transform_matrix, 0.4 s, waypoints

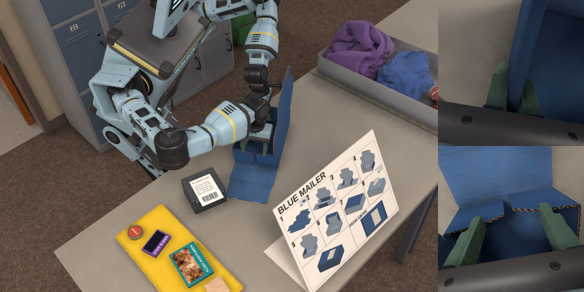R 495 -170 86, -7 0 -100, -99 -13 7, 65. L 470 72 30, 23 3 -97, 11 -99 0, 9. Base. Camera 881 -1135 1188, -33 61 -72, 92 39 -9
right matrix: 0.130 -0.989 -0.068 0.495 -0.991 -0.131 0.004 -0.170 -0.013 0.067 -0.998 0.086; gripper: 0.065
left matrix: 0.967 0.113 0.228 0.470 0.109 -0.994 0.028 0.072 0.230 -0.002 -0.973 0.030; gripper: 0.009
base: 0.000 0.000 0.000

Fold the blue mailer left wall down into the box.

right matrix: 0.129 -0.987 -0.095 0.496 -0.992 -0.129 -0.004 -0.171 -0.008 0.095 -0.995 0.073; gripper: 0.068
left matrix: 0.895 0.118 0.431 0.475 0.107 -0.993 0.050 0.072 0.434 0.001 -0.901 0.022; gripper: 0.007
